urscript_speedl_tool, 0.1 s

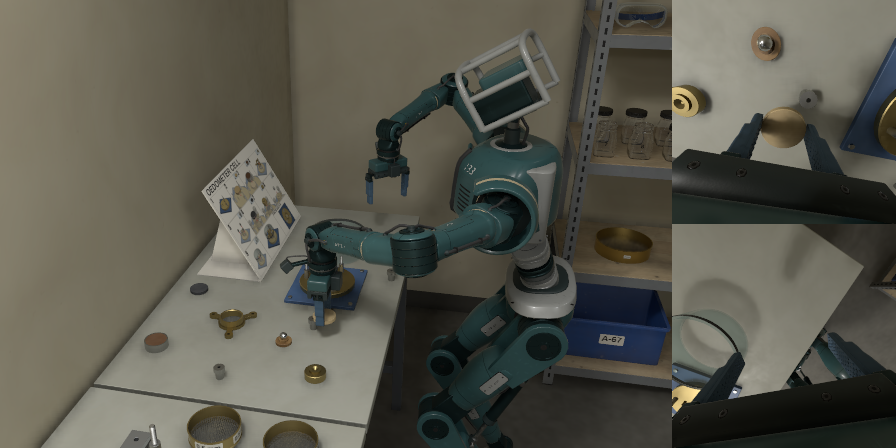R 149 849 1892, 0 100 0, 88 0 47, 110. L -37 922 1368, 0 100 0, 22 0 98, 55. Base. Camera 989, 0 45 89, 100 1 0

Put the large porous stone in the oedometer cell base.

speedl(in_tool([0.000, 0.000, 0.000, 0.00, 0.00, 0.00]), a=5) # right
rq_move(0) # right
speedl(in_tool([0.025, 0.117, -0.158, 0.00, 0.00, 0.00]), a=5) # left
rq_move(151) # left
set_base([0.000, 0.000, 0.00])
